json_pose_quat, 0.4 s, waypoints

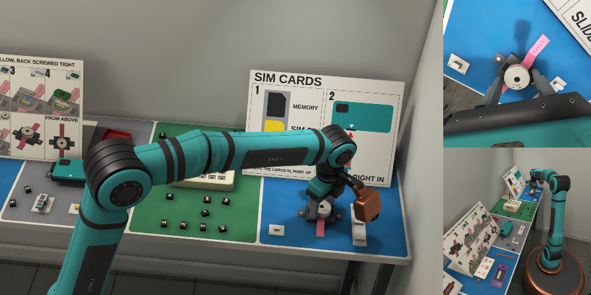R 653 -420 38, 0 1 -100, 97 -26 0, 62. Camera -457 -722 1312, 63 35 -69, 50 -87 2
{"arm": {"position": [0.653, -0.420, 0.038], "rotation": [0.003, -0.793, -0.609, -0.001], "gripper": 0.062}}

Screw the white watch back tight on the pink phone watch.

{"arm": {"position": [0.653, -0.419, 0.038], "rotation": [0.000, -0.413, -0.911, 0.000]}}
